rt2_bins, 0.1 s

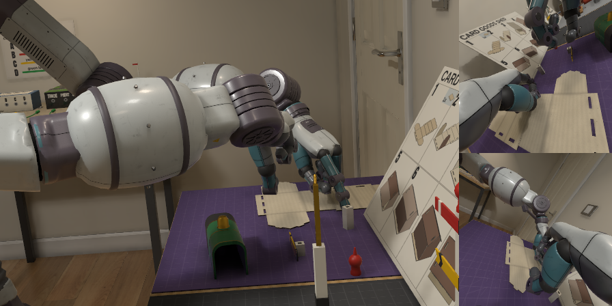R 692 -161 897, 15 38 -91, 33 85 41, 27, tips 24 26 134, 25 91 135, 9 55 93. L 782 -59 810, 9 -11 -99, -57 81 -14, 0, tips 44 -96 117, 40 -136 149, 8 -50 80. Base. Camera 624 -1220 1212, -2 97 -24, 100 0 -9

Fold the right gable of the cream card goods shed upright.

0 128 128 128 128 128 128 197 128 128 128 128 128 128 128 128 128 128 134 127 128 128 128 255 128 128 128 128 128 128 128 128 128 128 128 128
